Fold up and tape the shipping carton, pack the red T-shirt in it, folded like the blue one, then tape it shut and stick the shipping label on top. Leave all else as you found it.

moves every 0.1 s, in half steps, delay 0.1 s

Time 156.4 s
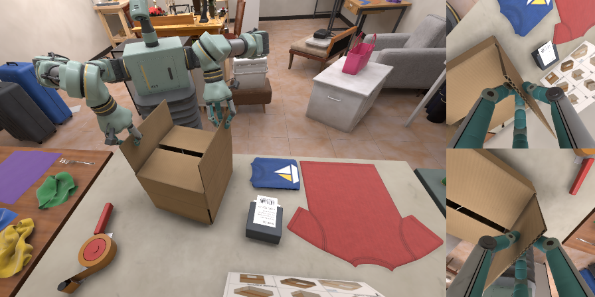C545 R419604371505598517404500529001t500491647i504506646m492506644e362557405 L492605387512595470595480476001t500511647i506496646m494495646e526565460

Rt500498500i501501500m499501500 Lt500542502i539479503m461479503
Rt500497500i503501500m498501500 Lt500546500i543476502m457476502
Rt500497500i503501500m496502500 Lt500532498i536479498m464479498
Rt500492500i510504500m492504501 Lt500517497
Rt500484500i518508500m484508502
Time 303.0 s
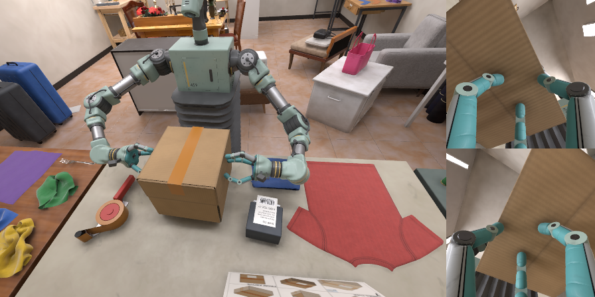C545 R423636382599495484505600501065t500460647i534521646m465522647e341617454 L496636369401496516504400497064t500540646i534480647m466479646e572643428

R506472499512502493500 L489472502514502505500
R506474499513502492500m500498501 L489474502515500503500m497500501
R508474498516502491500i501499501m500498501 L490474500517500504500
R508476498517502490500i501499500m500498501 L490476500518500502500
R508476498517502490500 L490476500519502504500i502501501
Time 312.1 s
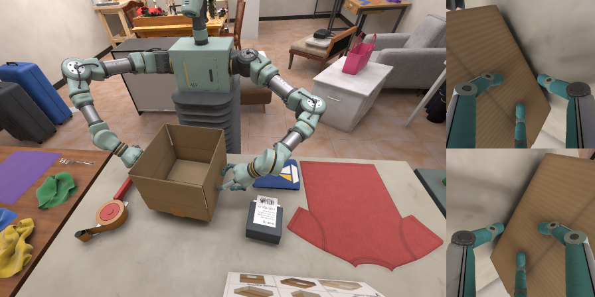C545 R412666385568571484569430485064t500460647i535520646m465520646e349574442 L491665369431571516569571484065t500540646i535480647m465480647e575612414

R509504501 L491504506i501494501
R508504503i504508501 L491506506
R508504503 L491506506
R508506503m498507501 L491506506
R509506501 L491504506
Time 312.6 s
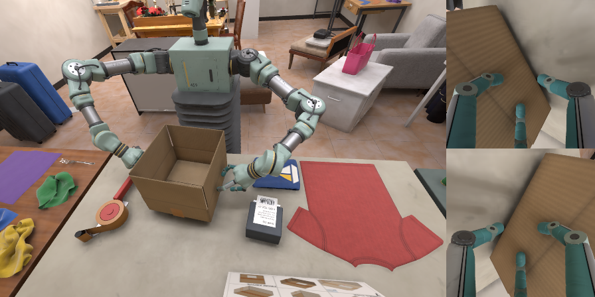C545 R412667385568571484569430485064t500460647i535520646m466520646e349575441 L491667369431571516569571484065t500540646i535480647m465480647e575613414

R509506501 L491504506i500494500m500494500
R509504501i503508501 L491504506
R509504501 L489506505
R509504501 L491506503
R509504501 L491506506m501494501
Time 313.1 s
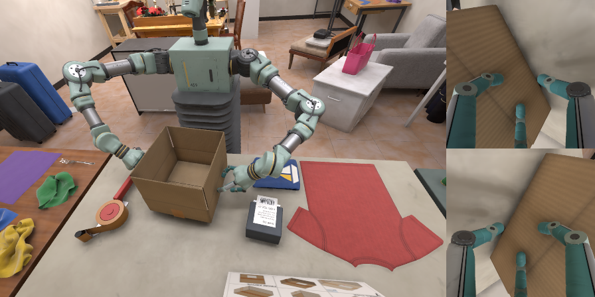C545 R412669385568571484569430485064t500460647i535520646m466520646e349577441 L491669369431571516569571484065t500540646i535480647m464480647e575614414

R509504501m497506502 L491504506
R509504501 L491506506
R509506501 L491506506
R509504501 L491506506
R501496503500500500500i502507502 L501496503500500500500i500496501
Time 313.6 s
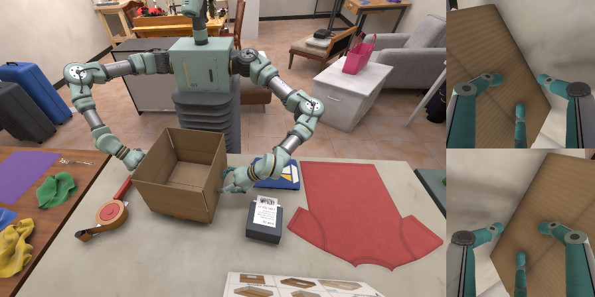C545 R412671386569571484569430485064t500460647i535521646m466520647e349578441 L491670369431570516568571484065t500540646i535479646m465479647e574615414

Lm501495500
Rm496506500
Ri502504501
Ri502503500 Li500498500m501497500
R503494502t500505500i496497500m504497500 Lt500495500i495503500m505503500
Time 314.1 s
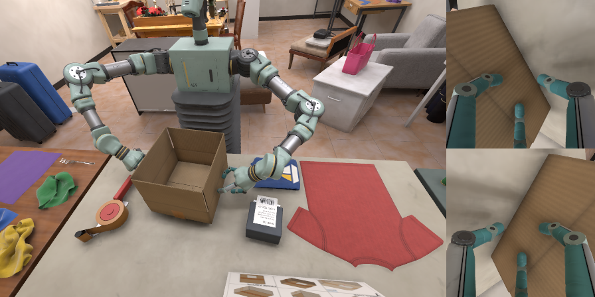C545 R412671386568571484569430484066t500460647i535522648m464523647e349578441 L491670369431570516569571484065t500540646i535478647m466478647e575615414

R501492503i495495499m510493500 L501492503t500498500i499502499m501502499
R498488503t500505500i495495499m510493500 L507484500t500496499i494505498m505505498
R488482507t500506500i494495499m505496499e490500510 L519474496t500492498i489507497m510508497
R480474508t500505500i495496500m503497500e483498518 L529464493t500490498i487508497m513508497
R472466510t500505499i494496498m506496498e478494526 L532456493498502499500t500498501i499501501m501501501
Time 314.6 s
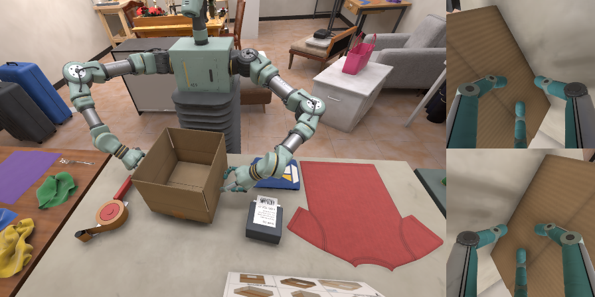C545 R410668386568571484569430484047t500469647i528516647m473516647e348577443 L494667368431570516569571484042t500530645i524486644m476486644e576613414

R470462509t500501500i499499500m501499500e479490527 L532448495497506498500
R471460507498494503500i499500500e484490523 L529446500492514497500t500499501i499501501m501500501
R475458505497490505500e490488518 L527440504491522496500t500501501i502499501m498499501
R476456500496484509500e495486511 L524436507486528495500t500497499i496502499m504502499
R478456497495480511500e499484504 L526434508485532494500t500500501i501499501m499500501
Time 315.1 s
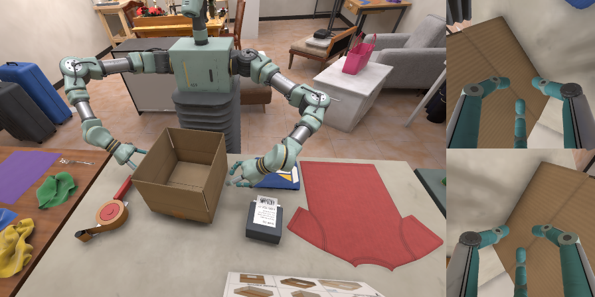C545 R404660387567573486572431489043t500470647i526515647m475515647e344574448 L500656368434573520568568473043t500530646i525486646m475485646e578606414

R476454496493476514500t500501500e503484499 L524432514483536493500t500499500
R477454494493474514500e507486497 L522432517483540493500
R478456493492472516500e508490496 L520432521481540492500
R481458492493472517500e511494491 L518434524481542492500
R482460488492472516500e512494486 L515436527481542492500
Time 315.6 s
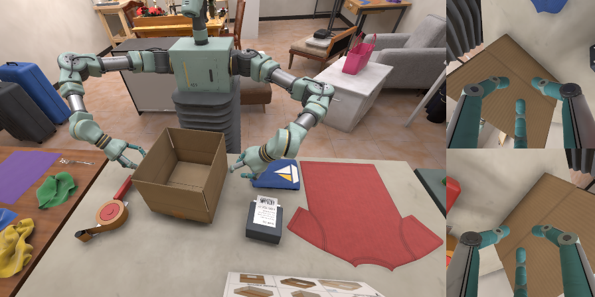C545 R400651385561579494579439507043t500471647i525515647m475515647e344570449 L505642371445579526559560446043t500529646i525485647m474485647e578596413

R483462489492472516500e514496483 L513440531481542492500
R486464485492472516500e515498481 L510442531481542492500
R487466487492472516500e517500478 L506446531481542492500
R488466485493472517500e519500476 L500446532481542492500
R488466485493472517500e519500476 L492446533481542492500
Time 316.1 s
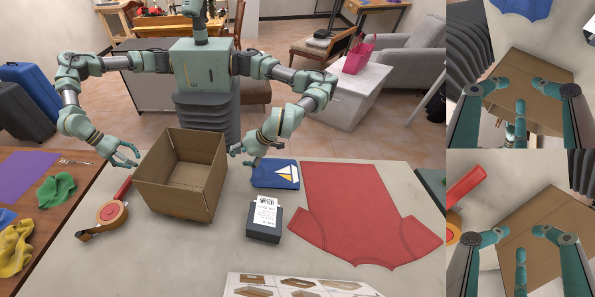C545 R397645382553585500582449526043t500471647i525515647m475515647e346569447 L508632376457585530544548424043t500529646i525485647m474485647e578588413

R490466486492472516500e520498477 L481444535481540492500
R492466487492472516500e523496477 L469446539481540492500
R493464488492472516500 L459446542481540492500
R493462488492472516500 L451446544480542494500
R497460491492472516500 L445450545480542494500
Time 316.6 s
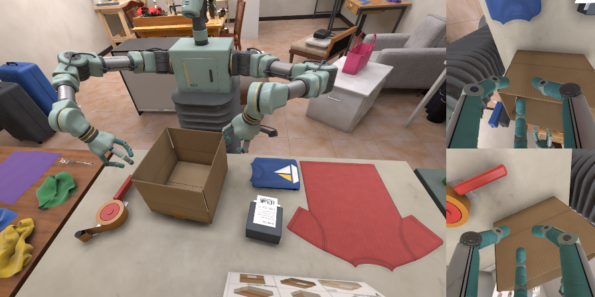C545 R394637379540591505580462547043t500471647i525515647m475515647e351566443 L502620385473592527518533407043t500529646i525485647m474485647e573577411

R496462492492472516500 L439456548481540492500
R497460493492472516500 L436464548481540492500
R496458495493470517500 L436472548481540492500
R496458495493470517500 L436482548482538495500
R499458494490470518500e526478486 L434490547483536493500
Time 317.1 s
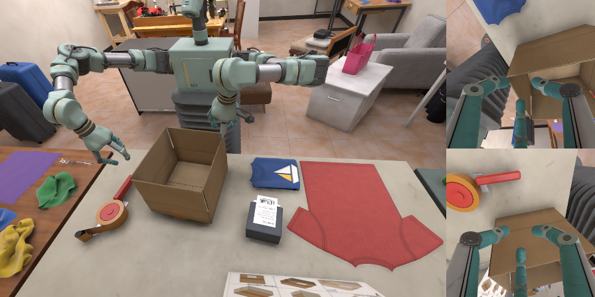C545 R393629377528596507571474565043t500471647i525515647m475515647e356559441 L489613394486597520491519402043t500529646i525485647m474485647e562568406

R499458494490472518500e522484489 L433496549485534494500
R501458496492472516500e522482489 L429498548485532494500
R498460496492472516500 L426498549486532495500
R501460496492472516500 L423496549486530495500
R499462497492472516500 L425496550486528495500
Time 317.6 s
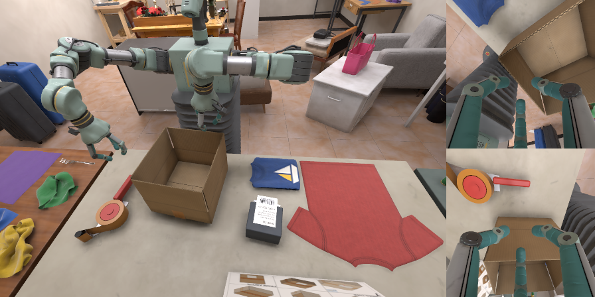C545 R393622375516599505559486579043t500471647i525515647m475515647e359555440 L475613402493599512470510405043t500529646i525485647m474485647e549564403

R501464498494474515500 L427496547488526497500
R501466498494478513500 L433498542488524497500
R503470499495480511500 L438498538489522498500
R502476501495484511500 L447498532492518497500
R503480502496486509500 L454498529494516498500
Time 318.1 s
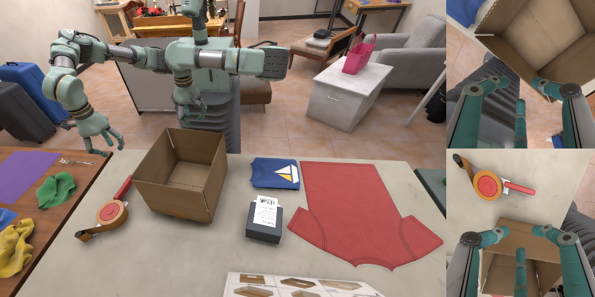C545 R392615375505600502544496590043t500471647i525515647m475515647e364549441 L459612411499600504452503413043t500529646i525485647m474485647e528558400

R503484499497488508500 L463498523494512498500
R503484499497490505500 L472500520496510499500
R502488501498494503500 L481498514
R503492502 L489498509497504501500
R503496502499498502500
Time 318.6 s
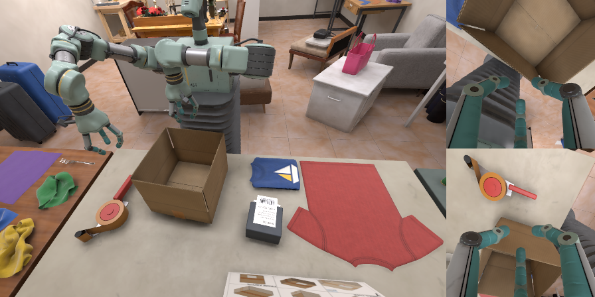C545 R392613374501600500539499592043t500471647i525515647m475515647e366547441 L452613414500600501446501416043t500529646i525485647m474485647e521557400

L499498504
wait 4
L503498502
R503498502 L504498501
hold
L504498501
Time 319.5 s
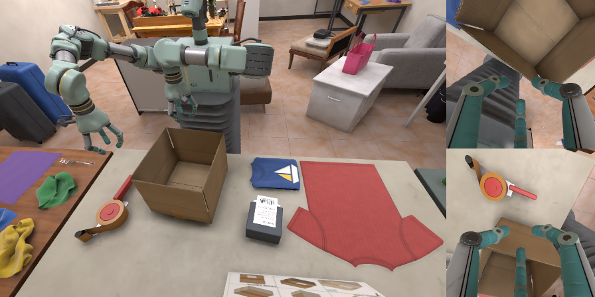C545 R392613374500600500538500593043t500471647i525515647m475515647e366547441 L452613415500600500445500416043t500529646i525485647m474485647e520557400

hold
L503498502
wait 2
B500502500
B500508500
B500515501
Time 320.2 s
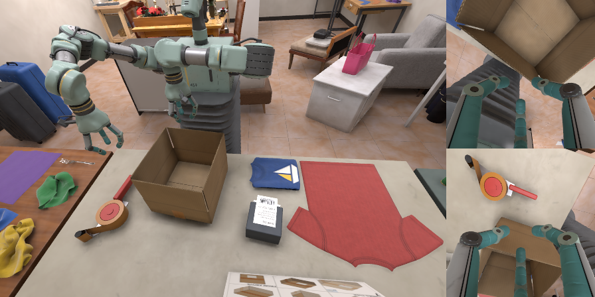C545 R393613374501600500538500593043t500471647i525515647m475515647e366547441 L452613414500600500445500416043t500529646i525485647m474485647e521557400

B500522502
B500529502
B500536502
B500542503
B500548503
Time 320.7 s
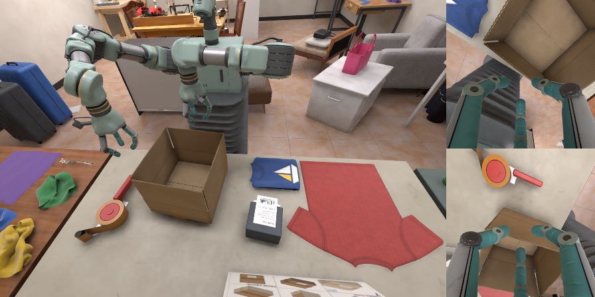C545 R409613371500600500537500593043t500471647i525515647m475515647e380546438 L468613412500600500446500416043t500529646i525485647m474485647e535557398

B501553503
B501557504
B500561504
B500565504
B500568505
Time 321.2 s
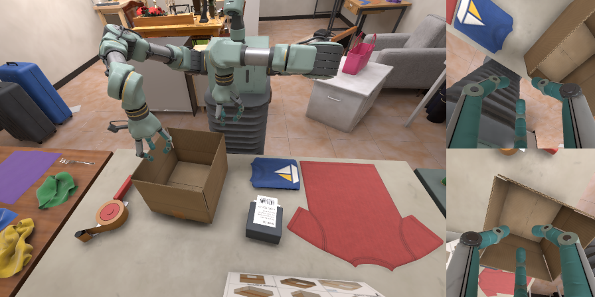C545 R441613365500600500536500593043t500471647i525515647m475515647e409546431 L499613406500600500447500415043t500529646i525485647m474485647e565557394

R505496503 B500570505
B500572505
B500572504
B500572504
B500571505
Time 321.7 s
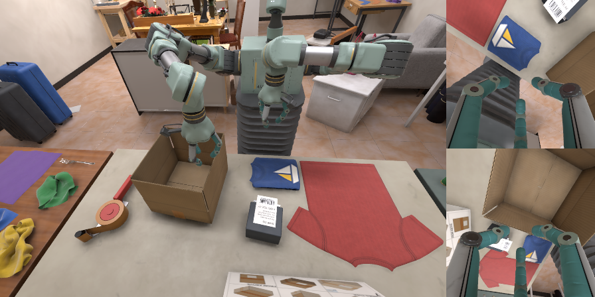C545 R486613357500600500534500594043t500471647i525515647m475515647e456546423 L543613400500600500449500414043t500529646i525485647m474485647e612557388

B500570505
B500568505
B501565504
B501561504
B500556504
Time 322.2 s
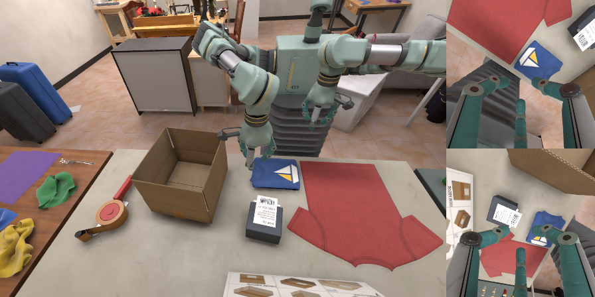C545 R524613351500600500533500594043t500471647i525515647m475515647e493546416 L581613395499600500450500413043t500529646i525485647m474485647e650557384

B500551503
B500546503
B500541503
B500535502
B500528501
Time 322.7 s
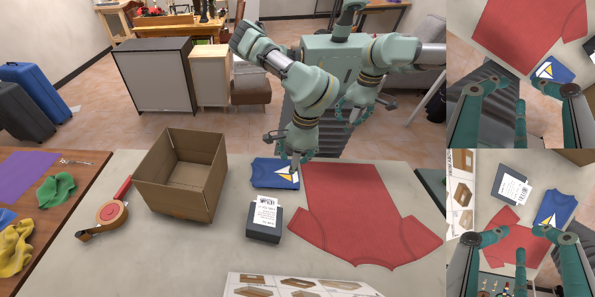C545 R549612348500600500532500595043t500471647i525515647m475515647e517546412 L606613392499600500451500413043t500529646i525485647m474485647e675557382

B500521501
B500514501
hold
hold
hold
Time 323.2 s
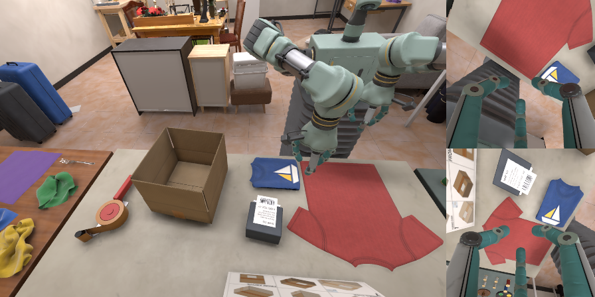C545 R556613347500600500531500595043t500471647i525515647m475515647e524547411 L613613391499600500451500413043t500529646i525485647m474485647e681557382

hold
hold
hold
hold
hold
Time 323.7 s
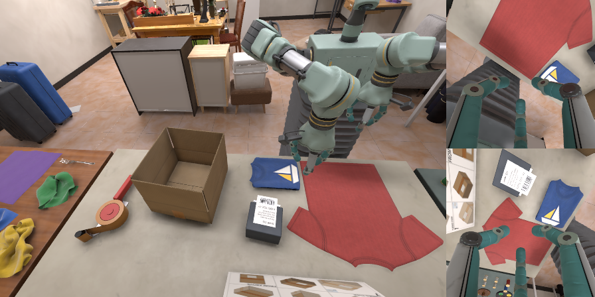C545 R556613347500600500531500595043t500471647i525515647m475515647e524546411 L612613391500600500451500413043t500529646i525485647m474485647e681557382

hold
hold
R501504503 L501504503
R503516502e505522493 L503516502e501522498
R503534502e505540493 L503534502e501538498
